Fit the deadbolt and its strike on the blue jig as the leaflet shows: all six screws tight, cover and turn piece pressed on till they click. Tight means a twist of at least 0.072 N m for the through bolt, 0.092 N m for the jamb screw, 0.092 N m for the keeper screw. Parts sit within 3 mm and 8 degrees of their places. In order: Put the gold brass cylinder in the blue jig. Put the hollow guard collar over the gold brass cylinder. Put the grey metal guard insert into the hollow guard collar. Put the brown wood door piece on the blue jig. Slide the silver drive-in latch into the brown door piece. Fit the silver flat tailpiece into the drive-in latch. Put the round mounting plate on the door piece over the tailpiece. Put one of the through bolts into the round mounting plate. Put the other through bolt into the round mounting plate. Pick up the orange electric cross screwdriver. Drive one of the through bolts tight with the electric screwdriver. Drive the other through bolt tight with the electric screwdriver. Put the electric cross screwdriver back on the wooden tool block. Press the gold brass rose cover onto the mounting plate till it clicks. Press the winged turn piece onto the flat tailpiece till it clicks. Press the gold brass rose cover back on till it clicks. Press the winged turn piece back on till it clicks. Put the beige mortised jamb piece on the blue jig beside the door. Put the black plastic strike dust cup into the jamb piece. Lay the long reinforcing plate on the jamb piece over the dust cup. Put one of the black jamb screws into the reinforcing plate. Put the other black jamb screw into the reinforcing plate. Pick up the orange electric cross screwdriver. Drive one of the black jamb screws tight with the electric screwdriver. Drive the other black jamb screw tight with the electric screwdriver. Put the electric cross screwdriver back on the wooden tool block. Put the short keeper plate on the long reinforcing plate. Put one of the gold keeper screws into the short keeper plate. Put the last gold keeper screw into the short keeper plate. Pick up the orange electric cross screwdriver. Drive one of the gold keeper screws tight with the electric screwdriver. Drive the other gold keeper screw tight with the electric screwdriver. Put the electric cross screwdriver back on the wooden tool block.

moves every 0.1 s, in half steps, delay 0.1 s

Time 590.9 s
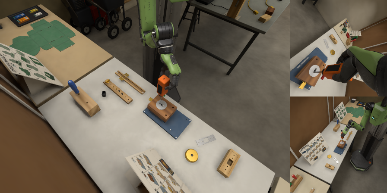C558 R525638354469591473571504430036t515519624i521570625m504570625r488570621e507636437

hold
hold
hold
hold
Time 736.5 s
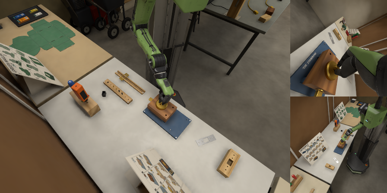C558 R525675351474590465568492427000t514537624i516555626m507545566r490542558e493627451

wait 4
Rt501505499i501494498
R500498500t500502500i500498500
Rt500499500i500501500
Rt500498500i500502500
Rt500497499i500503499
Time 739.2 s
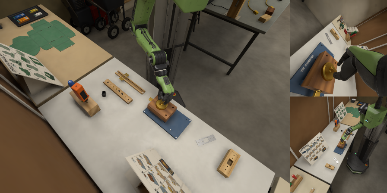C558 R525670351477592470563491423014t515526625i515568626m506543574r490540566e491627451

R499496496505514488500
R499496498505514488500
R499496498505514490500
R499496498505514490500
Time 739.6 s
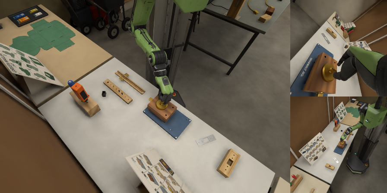C558 R525670351482595476554489416014t515526625i515568626m506543574r490540566e490628449

R499496498505514488500
R500496500505514488500
R499496498505514488500
R497498499503514489500
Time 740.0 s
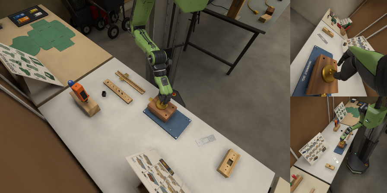C558 R525669351488598482543488410014t515526625i515568626m506543574r490540566e489628448

R497498499503514489500
R498498501503514489500
R500498500503514489500
R500498500503514489500
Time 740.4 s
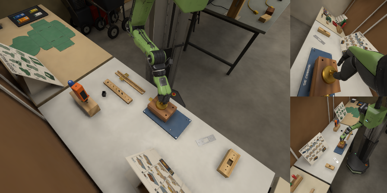C558 R525669351494599484534487407014t515526625i515568626m506543574r490540566e488628447

R497496499501512491500
R497496499502508493500
R500496500501504496500
hold
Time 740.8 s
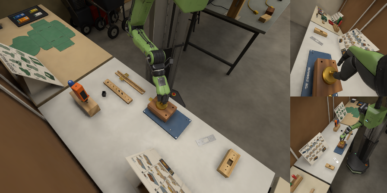C558 R525668351500599486526486404014t515526625i515568626m506543574r490540566e486627447

R500500500
R500500500500500500500
hold
Rt506502500i500503500m500500502
Rt530516496i499527499m499501517r500499509
Rt548536483i502550491m497533547r498511536
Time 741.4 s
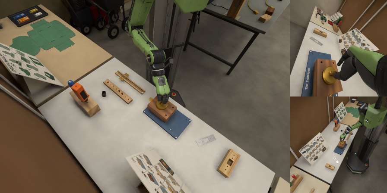C558 R525668351500599486526486404014t519528625i515570626m506543575r490540566e486627447

Rt544552467i506561478m496586541r495554553
Rt516558457i511547474m499604507r493597526
Rt490546465m501575480r494592492
Rt487524481i506507494m502523487r498544484
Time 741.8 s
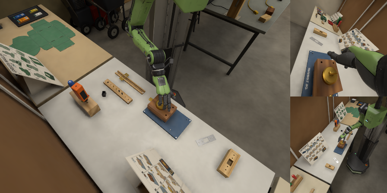C558 R525668351500599486526486404034t570588586i523637604m503636616r484614618e486627447

Rt491507495i500495505m501502499r500510492
Rt499492506i494474520m499478514r501490508
Rt495477513i490444527m499427512r502451516
Rt484464512i493426519m501406481r506412494
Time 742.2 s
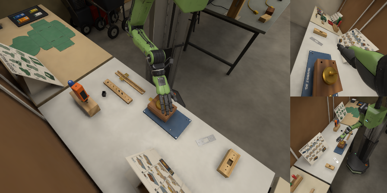C558 R525668351500599486526486404016t557598580i521625614m504633618r483632609e486627447

Rt471457501i498435505m503426455r507418456
Rt473464495i501463497r503455451
Rt482478494m501493483
Rt491492496i500496499m500498493r501499492
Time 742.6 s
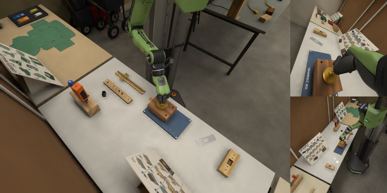C558 R525668351500599486526486404000t531555585i517553626m506544583r490540577e486627447

Rt495497496m500500495r500500495
Rt498498498i500497499
Rt498498499
hold
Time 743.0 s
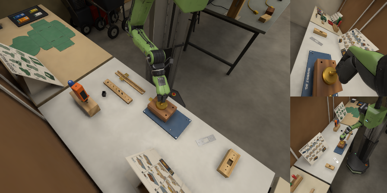C558 R525668351500599486526486404000t521544581i517548625m506544575r490540566e486627447

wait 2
R500502500
R498506501
R498506501
R498506501
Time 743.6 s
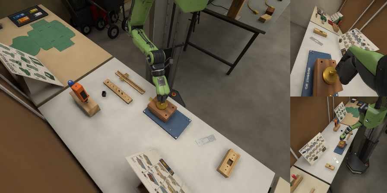C558 R524669351500599486526486404000t521544581i517548625m506544575r490540566e486627447

R498504501
R498504501
R499504503
R499504503
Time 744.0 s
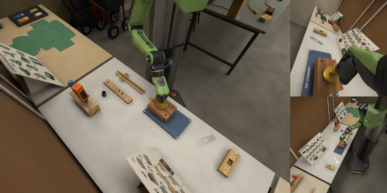C558 R524670351500599486526486404000t521544581i517548625m506544575r490540566e486627447

R499506503
R498506501
R500506500
R500504500
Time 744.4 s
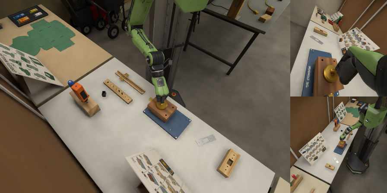C558 R524671352500599486526486404000t521544581i517548625m506544575r490540566e485627448

R500504500
R500506500
R500508500
R500508500i500499500
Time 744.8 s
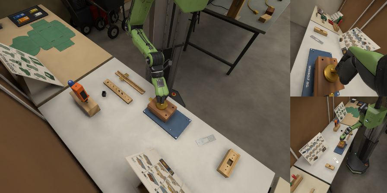C558 R524672351500599485526486404000t521544581i517548624m506544575r490540566e485627448

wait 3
Ri500501500
hold
R501506502i500502501
Ri500501500
Ri500503501
Ri499503501
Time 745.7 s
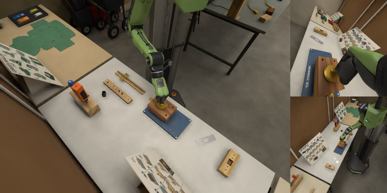C558 R524672351500599485526486405000t521544580i518547624m506544575r490540566e486627448

R501508502
hold
R501510502
R500512500
R500514500
R500516500
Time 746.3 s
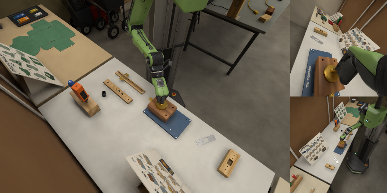C558 R524672351501599485526485405000t521544580i517547624m506544575r490540566e486627448

hold
R500518500i499503501
Ri499504501
R501520502
hold
R501520502
Ri499505502
R501520502i499506502
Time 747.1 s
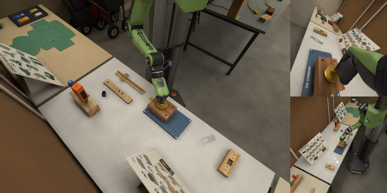C558 R524672351501599484526485405000t521544580i517546624m506544575r490540566e486627448

hold
Ri499506502
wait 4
Ri499507502
hold
hold
R498522501
R498524501
hold
Ri499508502
R498526501
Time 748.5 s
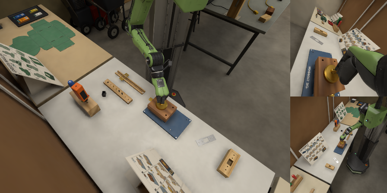C558 R524672351501599484526484405000t521544580i517547624m506544575r490540566e486627448

hold
Ri499509503
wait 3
Ri499509502
hold
Ri498510502
hold
Ri498511503
R496520501
R496516501i498512503
R498512501i498510502
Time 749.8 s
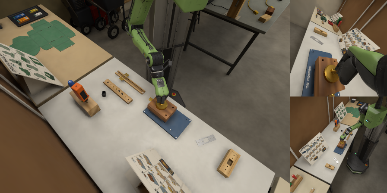C558 R524672352501599484526485405000t521544580i517548625m506544575r490540566e486627448

R497508499
R497502499
R497498499i499509502
R499494498
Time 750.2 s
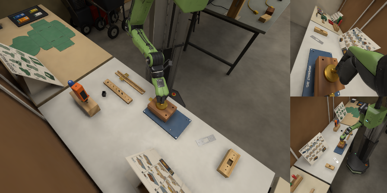C558 R524672352500599486526486404000t521544580i517551626m506544575r490540566e486627448

R502490499i499506501
R502486499500502500500i500498500
R500486500i501496499
R500488500i501495499
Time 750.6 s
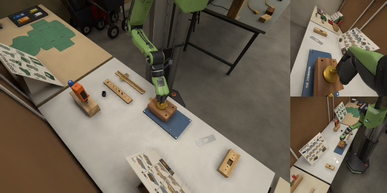C558 R524670351500599486525486404000t521544580i516552626m506544575r490540566e485627447

R502490499
R502492499
hold
R500500500
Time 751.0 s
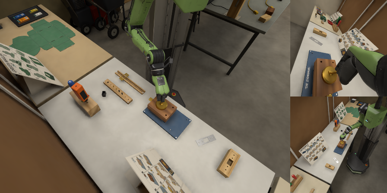C558 R524668351500599486525486404000t521544580i518547624m506544575r490540566e485627447

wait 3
Rt500501502i499504501
Rt500499516i498518504
Rt497482538i497535505
Rt495453540i497546501
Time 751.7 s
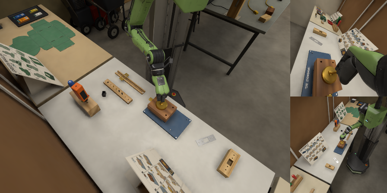C558 R524668351500599486525486404000t520544591i516555627m506544575r490540566e485627447

Rt496450525i500541497
Rt498462506i501528495
Rt499483498
hold
